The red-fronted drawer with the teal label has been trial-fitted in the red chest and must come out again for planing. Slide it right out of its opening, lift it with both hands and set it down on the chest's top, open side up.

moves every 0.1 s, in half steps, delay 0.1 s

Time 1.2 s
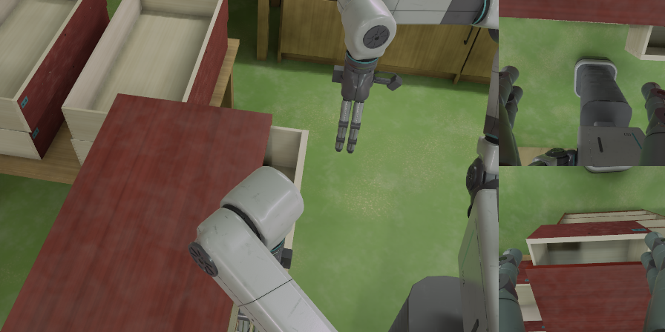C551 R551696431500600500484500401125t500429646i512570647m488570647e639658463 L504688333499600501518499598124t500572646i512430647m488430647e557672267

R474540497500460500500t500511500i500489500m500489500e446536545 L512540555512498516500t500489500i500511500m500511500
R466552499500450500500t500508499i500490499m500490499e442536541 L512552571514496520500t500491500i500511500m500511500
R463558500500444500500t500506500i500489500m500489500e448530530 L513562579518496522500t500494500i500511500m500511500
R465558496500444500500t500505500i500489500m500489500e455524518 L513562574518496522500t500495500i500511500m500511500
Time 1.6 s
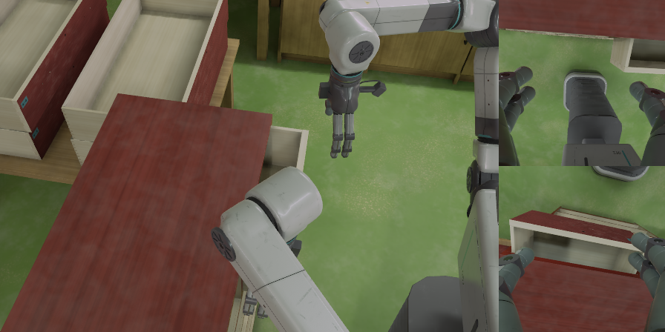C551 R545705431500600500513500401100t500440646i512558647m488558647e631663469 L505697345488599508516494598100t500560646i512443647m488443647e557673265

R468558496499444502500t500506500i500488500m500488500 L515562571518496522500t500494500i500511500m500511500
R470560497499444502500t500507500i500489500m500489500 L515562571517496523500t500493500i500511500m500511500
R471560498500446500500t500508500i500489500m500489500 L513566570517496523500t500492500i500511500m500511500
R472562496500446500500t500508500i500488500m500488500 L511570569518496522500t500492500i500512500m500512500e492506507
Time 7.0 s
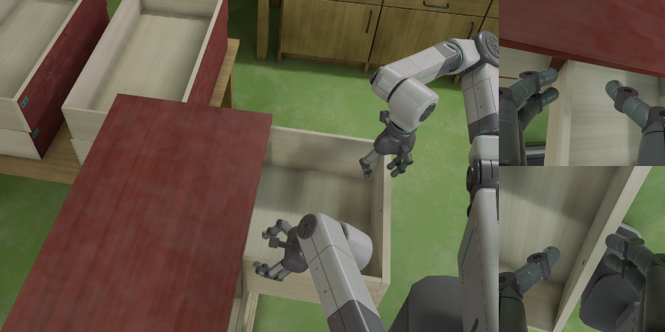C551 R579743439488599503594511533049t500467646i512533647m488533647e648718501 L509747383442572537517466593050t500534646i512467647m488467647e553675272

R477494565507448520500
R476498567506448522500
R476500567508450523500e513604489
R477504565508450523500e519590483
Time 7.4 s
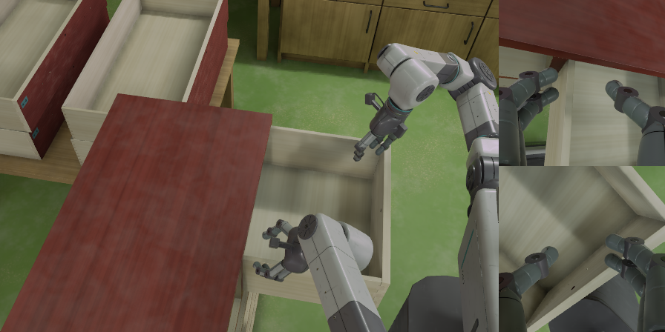C551 R573743451474597500576521562050t500466645i512533647m488533647e650736501 L509747382442572537517466593050t500534646i512467647m488467647e553675272

R477506565508450523500e525576480
R477510565508448523500e535562479
R477510565507450520500e530548480
R480510560507454520500e518542480
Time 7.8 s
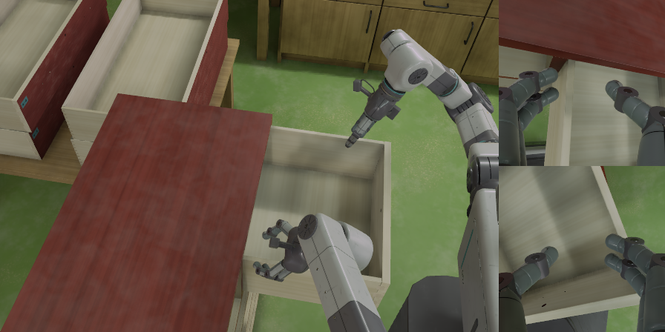C551 R567745467459591490540528587050t500466645i512533647m488533647e657756496 L509747382442572537517466593050t500534646i512467647m488467647e553675272

R483510546504462516500
R491506525504478509500
hold
hold
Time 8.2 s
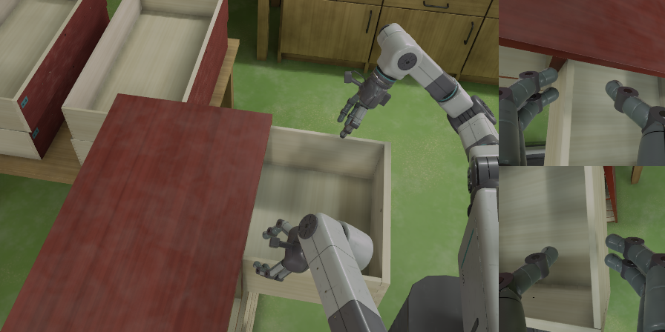C551 R564747475454587482518528594050t500466645i512533647m488533647e658760494 L510747383442572537517466593050t500534646i512467647m488467647e553675272

hold
hold
hold
R510530499t500505500i500495500m500495500e526520487 L514528496502500501500t500494500i500505500m500505500
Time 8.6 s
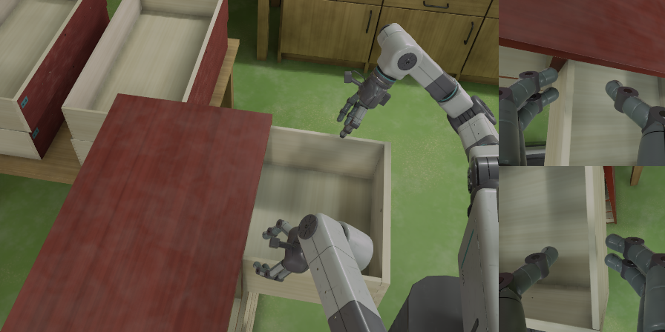C551 R564747475454587483518528594050t500466645i512533647m488533647e658760494 L510747382442572537517466593050t500534646i512467647m488467647e553675272

R517562498501500503500e543540469 L524560495
R515576497t500505500i500495500m500495500 L524574495t500494500i500505500m500505500
R506564497t500505500i500494500m500494500 L511564497499500502500t500494500i500505500m500505500
R502550497t500505500i500494500m500494500 L502550497t500494500i500505500m500505500
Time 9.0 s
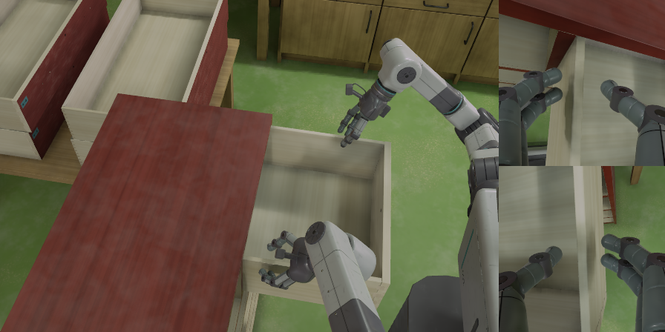C551 R566760475453587483517528595039t500471645i512527647m488527647e666769487 L513760382441572537517466592038t500527646i512472647m488472647e550677276

R499534497t500505500i500495500m500495500 L500536496t500494500i500505500m500505500
R501514498t500505500i500494500m500494500 L502516497t500494500i500505500m500505500
Rt500505500i500494500m500494500 Lt500494500i500506500m500506500
R504496498t500505500i500494500m500494500 Lt500494500i500505500m500505500
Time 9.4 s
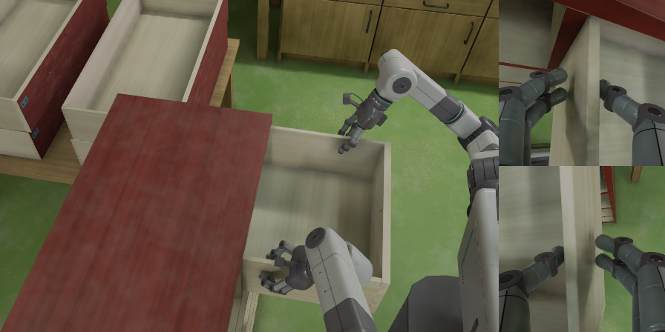C551 R566765475453587483517528595027t500477645i512521647m488521647e667772485 L513765382441572537518466592026t500521646i512478647m488478647e549678277

Rt500505500i500494500m500494500 L501496498t500494500i500506500m500506500
Rt500505500i500494500m500494500 Lt500494500i500506500m500502500
Rt500505500i500494500m500494500 Lt500494500i500506500m500501500
Rt500505500i500494500m500499500 Lt500494500i500506500
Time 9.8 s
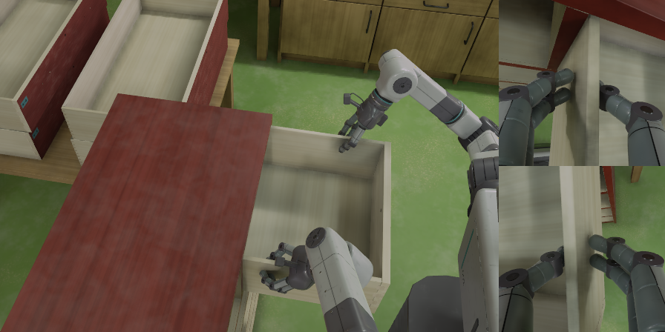C551 R566765475453587483517528595013t500484645i512513647m488515647e667772485 L513765382441572537517466593012t500513646i512485647m488481647e549678277

Rt500505500i500494500m500500499 Lt500494500i500506500
Rt500505500i500499499 Lt500498499i500502499m500503499
Rt500505498i500494498m500493498 Lt500489494i500510495m500511496
Rt500514493i500486494m500485495 Lt500480489i500517492m500518493
Rt500522487i500479490m500478491 Lt500475485i500521490m500522491
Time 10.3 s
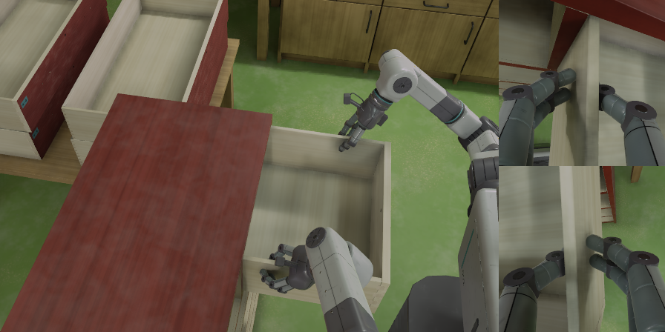C551 R566765475453587483517528595009t500487646i512512647m488514647e667772485 L513765382441572537517466593008t500510645i512487647m488482647e548678277

Rt500524486i500478489m500478490
hold
hold
R502490497498500499500 L502492497503500499500
R503486495 L502490497
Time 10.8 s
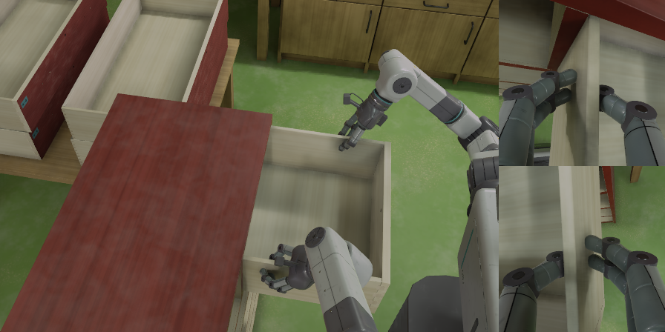C551 R566765475453587484517527595006t500488645i512510647m488513646e667772485 L513765382441572537517467593006t500509645i512488646m488483646e549678278

R511486493 L510488494501500498500
R524488491500500500500 L521490491e507490499
R539490488e523504488 L540490491
R553490489e540500482 L554492487
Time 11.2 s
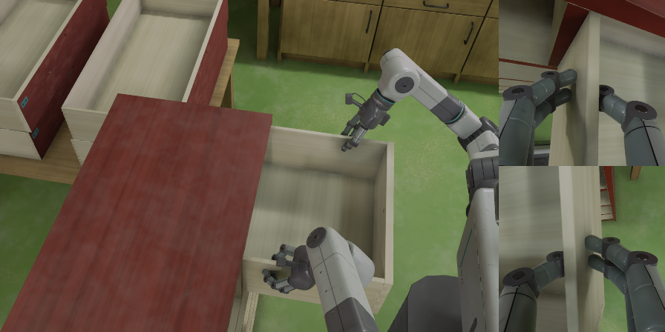C551 R569765474454587484518527595006t500488645i512510647m488513646e669773484 L516765381442572537517466593006t500509645i512488646m488482646e550677277

R565492487e557498473 L566492485
R572488483e564494468 L571492485
R573490484e575488462 L573494484
R573492484e573484457 L573494484
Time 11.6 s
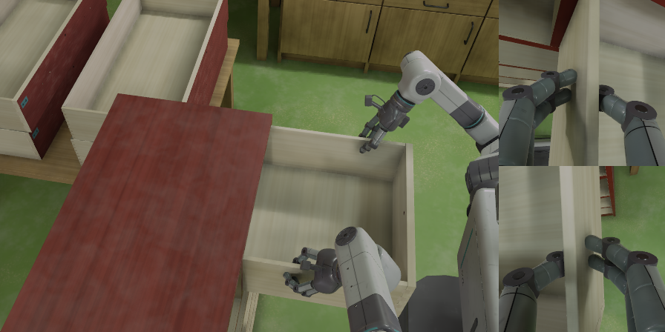C551 R583764471454587484518527595006t500488645i512510647m488513646e683772476 L530765379442572537517466593006t500509645i512488646m488483646e553673277

R566492485e567488455 L569492484
R561492486e558488455 L562490485
R548490488e540492465 L548490488
R534488492e529490477 L534486492
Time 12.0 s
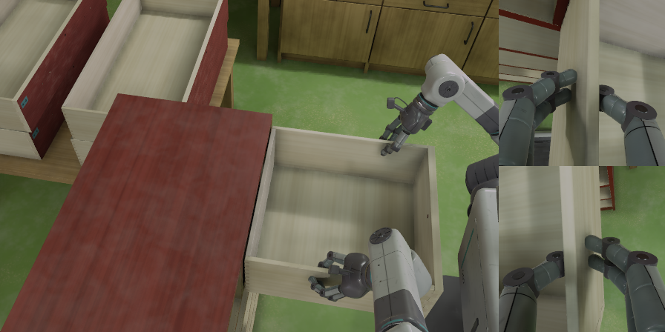C551 R595764469454587484518527595006t500488645i512510647m488513646e695770467 L542764376442572537517466593006t500509645i512488646m488483646e556670279

R519488495e519490490 L522490494
hold
hold
hold
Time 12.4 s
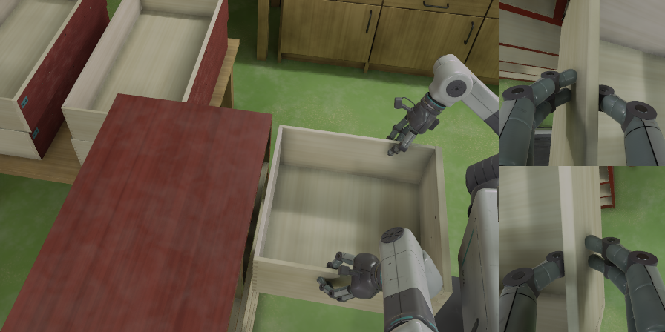C551 R597763469454587484518527595006t500488645i512510647m488513646e698769465 L544763376442572537517466593006t500509645i512488646m488483646e556669279

L502492497
R505486496 L504486498e490508494
R506476497e489500507 L504476498502500501500e480514486
R505466496499500502500e483494509 L505466496e478510483
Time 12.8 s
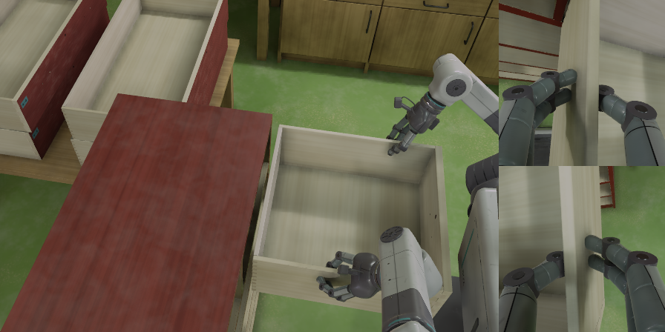C551 R598762469454587484518527595006t500488645i512510647m488513646e698768465 L544762376442572537517467593006t500509645i512488646m488483646e556670278

R504456498e485482510 L505456496e480502482
R504446498e489466515 L504446498503500502500e488492481
R504438498e485460522 L504438498e491490479
R504442498e486462520 L504442498e495488481
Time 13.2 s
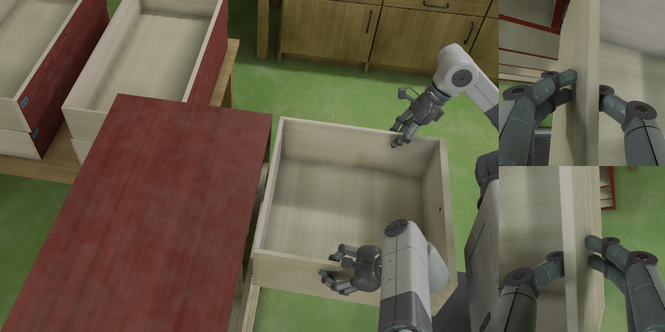C551 R598753469453587483518527595006t500488645i512510647m488513646e695765467 L544753376441571537517466592006t500509645i512488646m488483646e552670275

R502446497e490462513 L502448497e496484486
R502448497e494458510 L502450497e500480488
R502450497e498458508 L504452498e500476491
R504450498e498458508 L505452496e500476491
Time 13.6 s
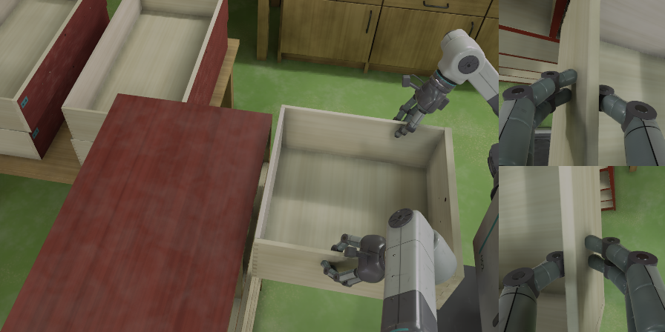C551 R598743469454587483518527595006t500488645i512510647m488513646e693757470 L544743376441572537517466592006t500509645i512488646m488483646e552666272

R504450498e496458507 L505452496e500478491
R502448497e496458507 L502448497e500476491
R502448497e496456507 L502448497e500474491
R502448497e497456505 L502450497e501474494
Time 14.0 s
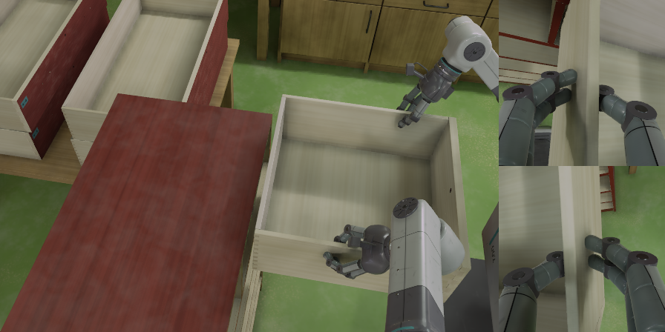C551 R598734469454587483518527595006t500488645i512510647m488513646e692749471 L544734376441572537517466592006t500509645i512488646m488483646e552661270

R502450497e497456505 L504452498e499474493
R504450498e498456503 L504452498e499476493
R504450498e497456505 L504450498e499476493
R502450497e495458504 L502452497e499478493
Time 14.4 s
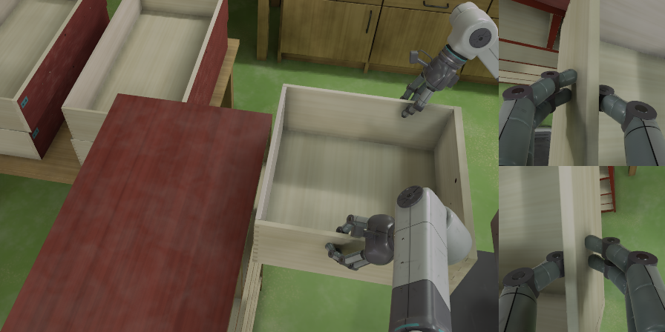C551 R598724469454587483518527595006t500488645i512510647m488513646e692738472 L544724376441572537517466592006t500509645i512488646m488483646e552655268

R502452497t500524486m500480491e495458504 L502454497503500499500e497478494
R502452497e496460502 L502454497e497482494
R502452497e494460503 L502454497e496484495
R502454497e495462501 L505456496e493488496
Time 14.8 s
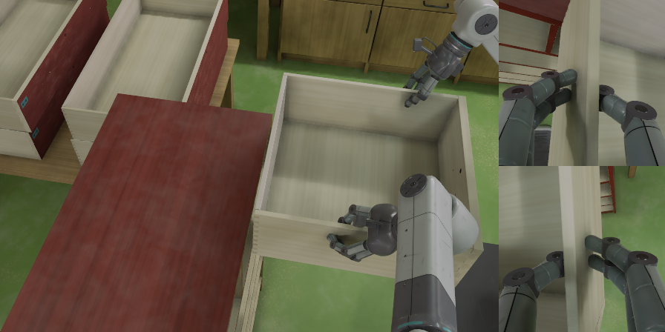C551 R598716469454587483518527595006t500488645i512510647m488513646e692731472 L544716376441572538517466592006t500509645i512488646m488482646e551652267

R502460497e499464495 L505462496e492490498
R505474496e499476493 L505474496e491502500
R505484496e499490495 Le491516500
Re496500500 L504494498
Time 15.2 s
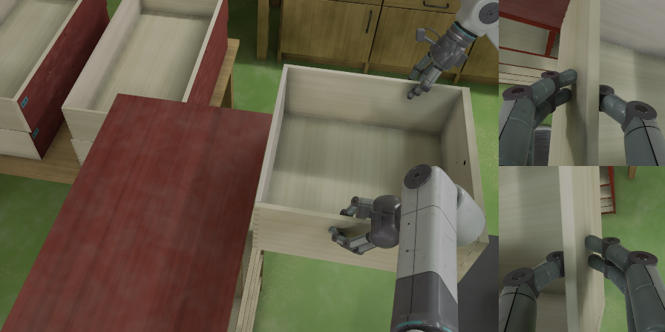C551 R598711469454587483518527595006t500488645i512510647m488513646e691724471 L544711376441572537517466592006t500509645i512488646m488483646e550650266

hold
L502490497
hold
R502490497
R487490499e499480518 L488492498
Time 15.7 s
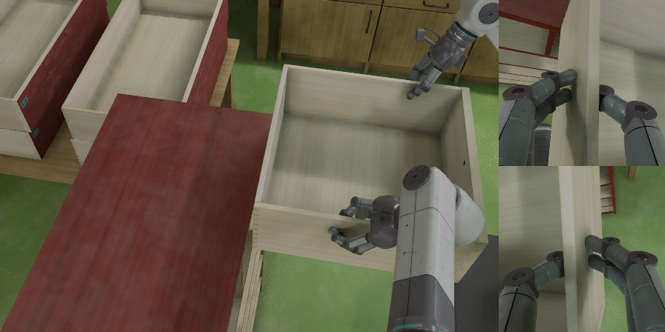C551 R597711469454587483518527595006t500488645i512510647m488513646e691725471 L544711376441572538517466592006t500509645i512488646m488482646e549652266

R465492501e499458534 L467492502501500498500
R441492503e486446549 L441492503
R422494504 L422494504
R405492501 L405494501
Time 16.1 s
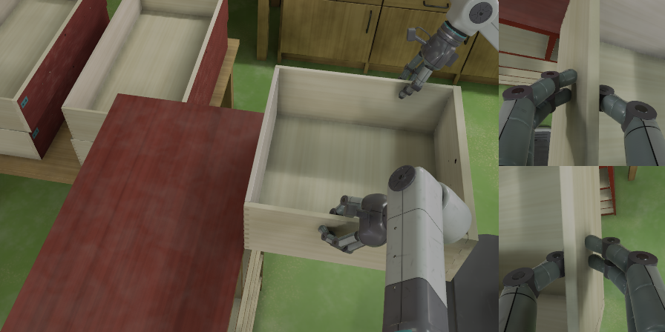C551 R588711470454587483518527595006t500488645i512510647m488513646e688715480 L535711377442572537517466592006t500509645i512488646m488482646e549654264

R396492496 L399494495
R393490490499500502500 L395492491
R392490484 L393492485
R392490480 L394490481e500512491
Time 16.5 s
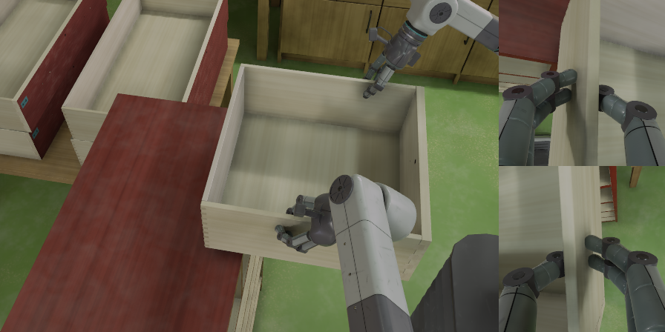C551 R569711470455588483518527595006t500488645i512510647m488513646e678703490 L516712377442573537517466593006t500509645i512488646m488482646e549657262

R393490478 L395490479e498512499
R392490475 L394492476e497514501
R392490475 L393494474
R393490474 L394492472
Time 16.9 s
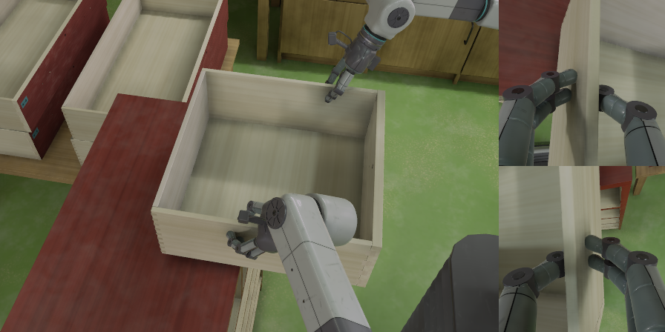C551 R543712466455588483518527595006t500488645i512510647m488513646e658667499 L490712373442573537517466593006t500509645i512488646m488483646e549661260

R392490471 L395492470
R392490468 L394492467
R393490466 L395494466
R394490465e384460457 L396492464
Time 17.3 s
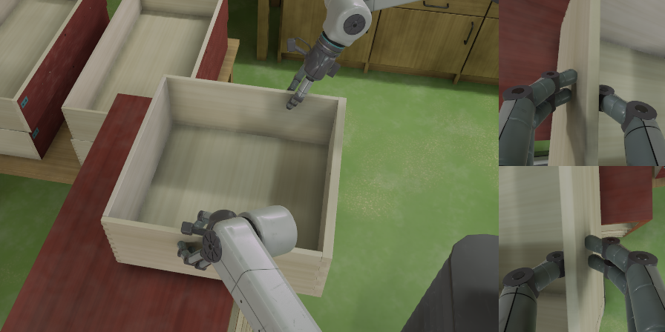C551 R520712460455588483518527595006t500488645i512510646m488513646e635646492 L467712367442573537517466592006t500509645i512488646m488483646e547666264

R396492464e385482455 L397494462
R397492462e390494451 L399494463
R397492462e393502446 L399494463
R407492465e402510446 L409496466
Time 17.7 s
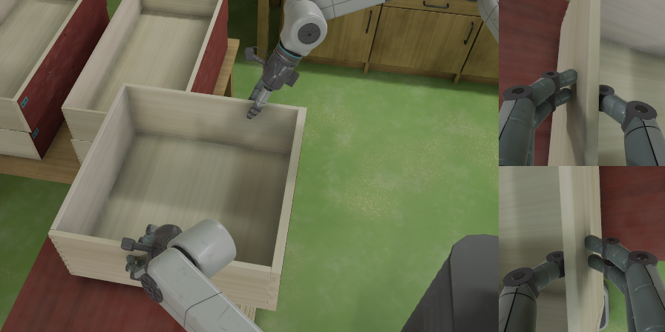C551 R500713454455588483518527595006t500488645i512510646m488513646e618643485 L447713361442573537517466592006t500509645i512488646m488483646e545670270

R418494470e413520450 L420496471
R436494479 L438498479
R454498488 L459500488
R477500496m500481492 L481506496
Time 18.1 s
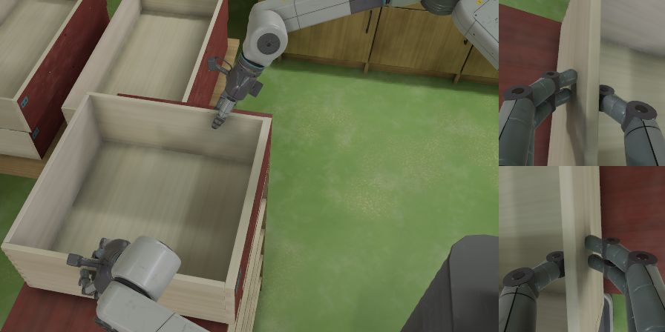C551 R482715448455588483518527595006t500488645i512510646m488512646e601645475 L428714355442573537517466592006t500509645i512488646m488483646e544674284

R496506500 L499510497
R505508499 L510510499
R506504497 L509504496
L509498496
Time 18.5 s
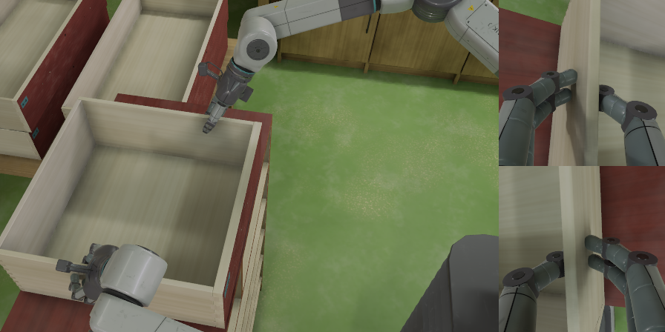C551 R478718448454587483518527595006t500488645i512510646m488513646e598647474 L424718355442572537517466592006t500509645i512488646m488483646e544677290

hold
hold
R504498498t500521488i500482491m500483493 L506498497t500479488i500517493m500517494
R502504497500500500500t500509496i500492497m500493498 L506504497500500500500t500491496i500507498m500507498
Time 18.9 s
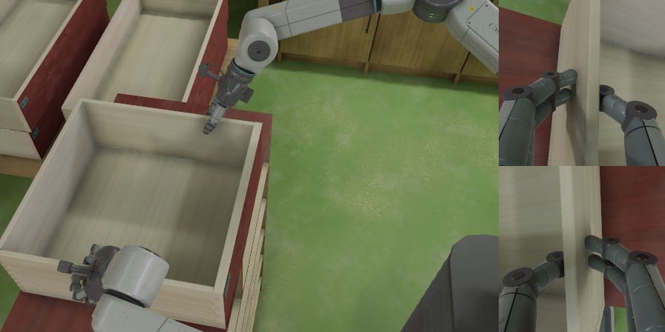C551 R478718448454587483518527595006t500488645i512510646m488513646e598647473 L424718355442572537517466592006t500509645i512488646m488483646e544677291

Rt500499500i500501500m500501500 Lt500501500i500499500m500499500
Rt500499500 Lt500501500
Rt500499500i500502500m500502500 Lt500501500i500498500m500498500
Rt500498500i500502500m500502500 Lt500501500i500498500m500498500
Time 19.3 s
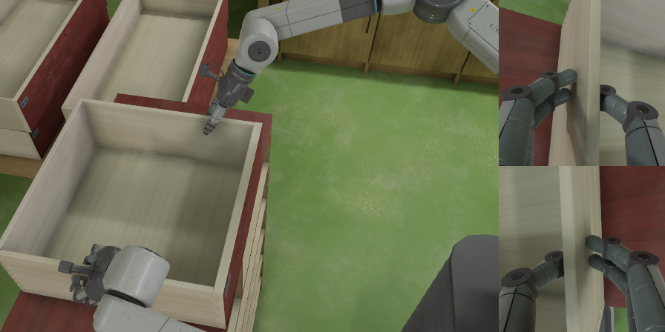C551 R478718448454587483518527595010t500486645i512512647m488515647e597648473 L425719355442572537517466593010t500511646i512486646m488481647e544678292

Rt500496500i500505500m500504500 Lt500504499i500496500m500496500
R504494498t500490500i500512500m500510500 L506494497t500515499i500490500m500490500
R508478498499500502500t500485500i500517499m500515499 L509478496t500518500i500485500m500486500
R514456496499500506500t500484500i500517500m500515500 L515456495t500518500i500485500m500485500
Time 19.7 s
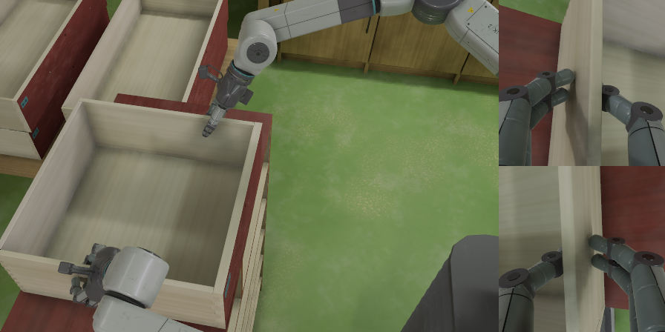C551 R478719448454587483518528594024t500479645i512519647m488521647e598648473 L425719355442572537517466592025t500520645i512480646m488475647e544677291

R524436495500500509500i500511500m500510500 L525434493m500491500
R532422493499502511500 L533420491m500497500
R542418492499502511500m500501500 L543416490m500502500
R550424489499502511500 L551422488i500499500m500503500
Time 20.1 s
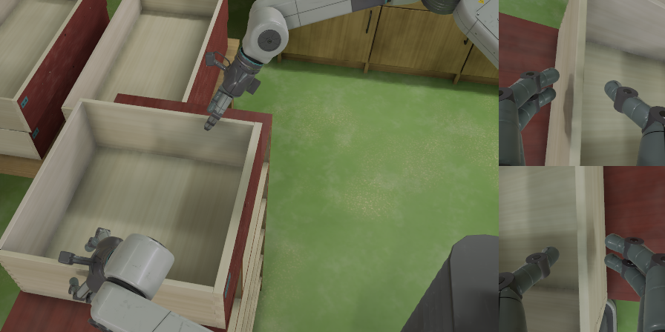C551 R481708447449584483517529594049t500466645i512532647m488533647e604642476 L428708355442572537517466592050t500534645i512468647m488464647e544672284

R560434488499500511500 L561432486
R568444486499500511500e566486530 L568444486
R571460485499502511500 L571460485
R568474486500502509500 L568474486
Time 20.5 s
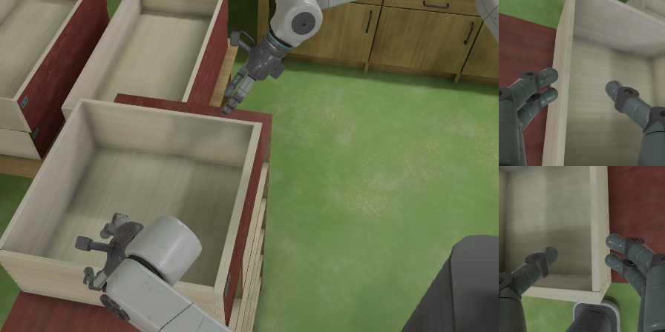C551 R493694445442580482515532594050t500466645i512533647m488533647e617637482 L439694352441572537517466592050t500534645i512467646m488466647e546664270

R557486489499500506500 L558486487
R544492491499500506500 L543492490
R524496495 L522498494
R509498496 L508500498
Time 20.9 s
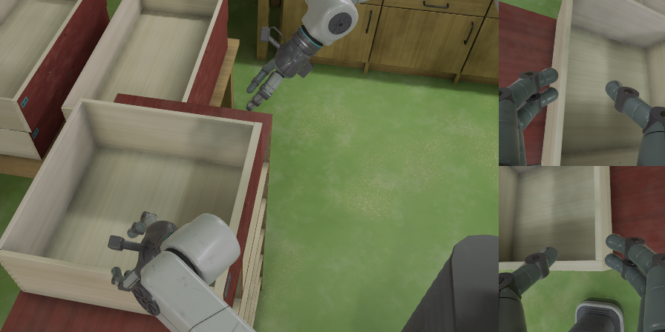C551 R505691443437576482514533593050t500466645i512533647m488533647e629636487 L451691350441572537517466592050t500534645i512467646m488466647e549662260

hold
hold
L504496498
hold
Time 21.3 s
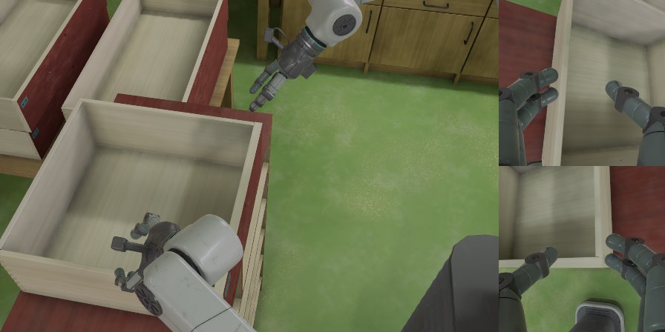C551 R505691443437575482514534593050t500466645i512533647m488533647e630636487 L452691350442572537517466592050t500534645i512467646m488466647e549662259

hold
hold
hold
R501498498
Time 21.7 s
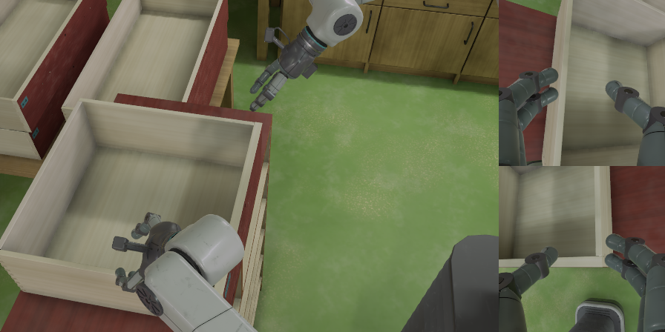C551 R505691443437575482514534593050t500466645i512533647m488533647e630636487 L452691350442572537517466592050t500534645i512467646m488466647e549662259

hold
hold
hold
hold
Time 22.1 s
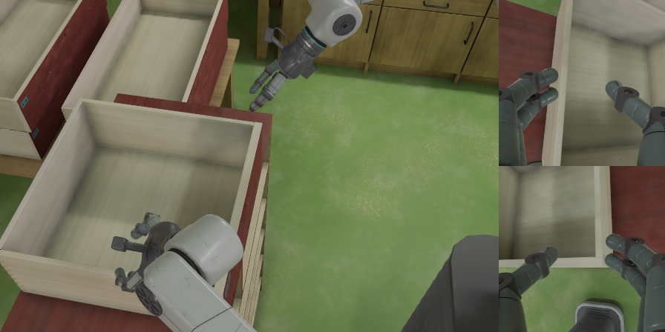C551 R505691443437575482514534593050t500466645i512533647m488533647e630636487 L452691350442572537517466592050t500534645i512467646m488466647e549662259

hold
hold
hold
hold
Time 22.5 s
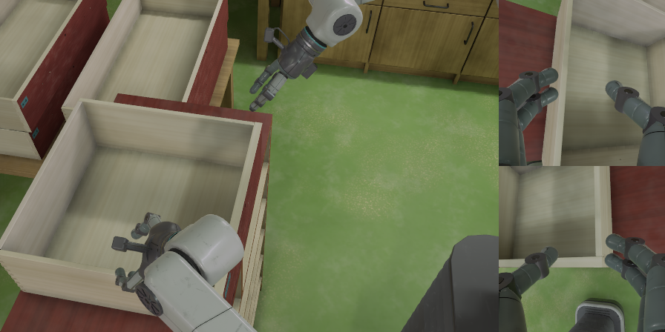C551 R505691443437575482514534593050t500466645i512533647m488533647e630636487 L452691350442572537517466592050t500534645i512467646m488466647e549662259

done
